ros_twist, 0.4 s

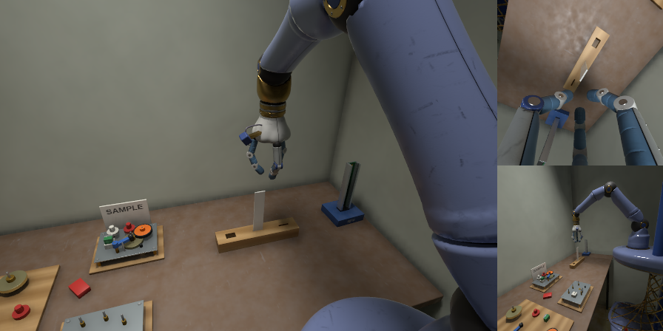R 545 151 229, -1 0 -100, 97 23 -1, 25, tips 0 -21 146, 18 10 147, -18 10 147. Base. Camera -51 249 586, 87 -7 -50, -7 -100 2

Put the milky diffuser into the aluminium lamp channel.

twist: {linear: {x: -0.017, y: 0.050, z: -0.070}, angular: {x: 0.00, y: -0.02, z: 0.00}}
gripper: {position: 0.026}
thumb: {thumb_x: 0.000, thumb_y: 0.000, thumb_z: 0.000}
index: {index_x: 0.000, index_y: 0.000, index_z: 0.000}
middle: {middle_x: 0.000, middle_y: 0.000, middle_z: 0.000}
cmd_vel: {linear: {x: 0.000, y: 0.000}, angular: {z: 0.000}}
